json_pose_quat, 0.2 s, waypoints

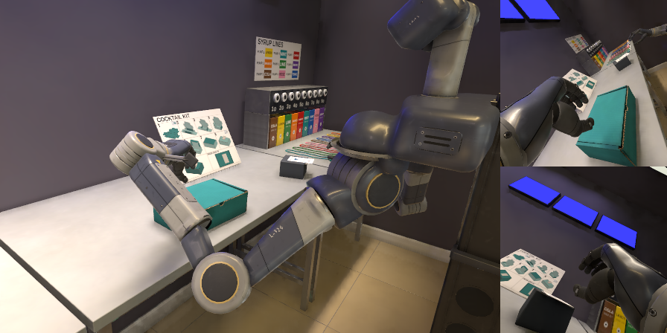R 503 -521 1011, 90 40 -17, 16 7 98, 30, tips 15 24 124, 21 69 125, 4 69 125, -13 70 122, -28 72 109. L 537 245 1087, 26 -51 -82, -37 73 -57, 30, tips 15 -24 124, 21 -70 125, 4 -69 125, -12 -70 122, -28 -72 109. Base. Camera -102 743 1368, 61 -73 -31, -75 -66 4
{"right": {"position": [0.503, -0.521, 1.011], "rotation": [0.352, 0.419, 0.641, 0.538], "gripper": 0.030, "thumb": [0.015, 0.024, 0.124], "index": [0.021, 0.069, 0.125], "middle": [0.004, 0.069, 0.125], "ring": [-0.013, 0.070, 0.122], "little": [-0.028, 0.072, 0.109]}, "left": {"position": [0.537, 0.245, 1.087], "rotation": [0.070, -0.223, 0.927, -0.292], "gripper": 0.030, "thumb": [0.015, -0.024, 0.124], "index": [0.021, -0.070, 0.125], "middle": [0.004, -0.069, 0.125], "ring": [-0.012, -0.070, 0.122], "little": [-0.028, -0.072, 0.109]}, "base": [0.000, 0.000, 0.000]}

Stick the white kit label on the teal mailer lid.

{"right": {"position": [0.503, -0.521, 0.991], "rotation": [0.352, 0.420, 0.642, 0.537], "middle": [0.004, 0.070, 0.125]}, "left": {"position": [0.538, 0.246, 1.066], "rotation": [0.070, -0.222, 0.927, -0.293], "gripper": 0.029, "thumb": [0.015, -0.025, 0.125], "index": [0.021, -0.069, 0.125], "middle": [0.004, -0.070, 0.125]}}
